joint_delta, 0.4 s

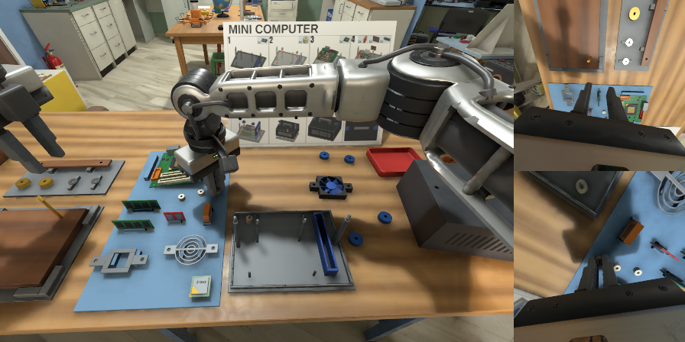R joints 92 4 -97 80 -87 84 -145, 438 49 15, 0 0 -100, -65 76 0, 12. L joints 123 62 -110 106 -73 94 117, 411 299 146, 0 0 -100, 97 -25 0, 28. Torso joints 380. Base. Head -6 45. Camera 121 -8 371, 71 -7 -70, -10 -100 0

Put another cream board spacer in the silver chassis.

R518521512532512515510488
